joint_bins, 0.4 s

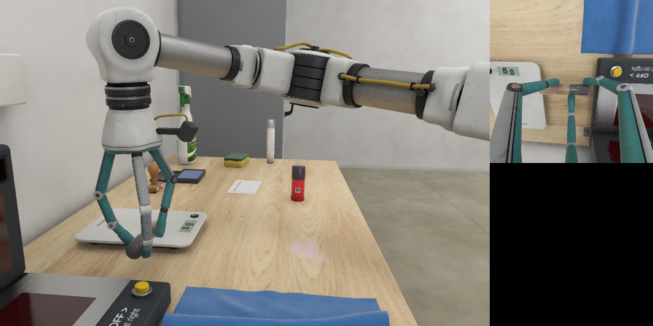R joints 106 62 -91 82 -90 101 158, 570 -394 65, -2 -7 -100, 74 67 -6, 44, tips 0 -35 200, 31 16 200, -13 8 199. Torso joints 282. Base. Camera 526 181 314, -19 -95 -23, -98 20 1

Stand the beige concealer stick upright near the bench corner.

133 160 138 132 132 125 117 42 128 128 128 128 128 128 128 128 128 128 128 128 128
